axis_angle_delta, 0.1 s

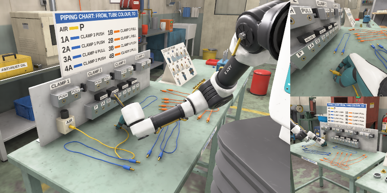R 282 -634 14, 45 -44 -78, -71 -71 0, 5, tips 16 33 124, 16 60 125, 7 45 65, -10 43 57, -22 41 52. Base. Camera 430 251 528, -27 -88 -38, -96 29 1

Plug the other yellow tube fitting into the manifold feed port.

position: 0.0 0.0 0.0; gripper: 1.5; thumb: -0.1 -0.7 0.0; index: -0.1 0.9 0.0; middle: 0.0 -0.1 0.3; ring: 0.0 -0.1 0.4; little: 0.0 -0.1 0.4
